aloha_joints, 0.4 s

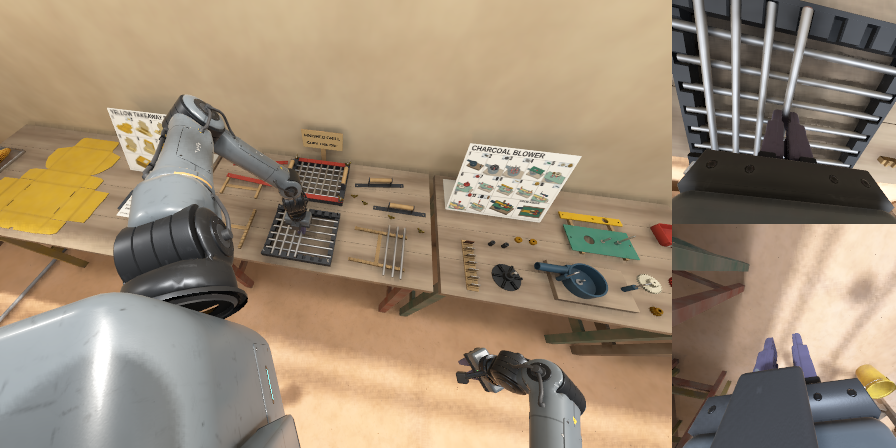R joints 58 10 -79 42 -68 -24 114, 554 -129 875, 0 -1 -100, 0 -100 1, 24. L joints 4 86 -59 100 -36 -12 -26, 220 536 873, 0 1 -100, 85 -53 0, 9. Torso joints 594. Base. Head 68 60. Camera 185 62 1711, 19 46 -87, 93 -37 0
[0.062, 1.508, -1.025, 1.741, -0.620, -0.209, -0.458, 0.10, 1.015, 0.176, -1.375, 0.726, -1.192, -0.418, 1.986, 0.25, 0.594, 0.000, 0.000, 0.000, 1.187, 1.048]

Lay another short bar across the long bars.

[0.064, 1.498, -1.023, 1.728, -0.626, -0.201, -0.455, 0.00, 1.015, 0.175, -1.375, 0.726, -1.192, -0.418, 1.985, 0.25, 0.594, 0.000, 0.000, 0.000, 1.187, 1.048]
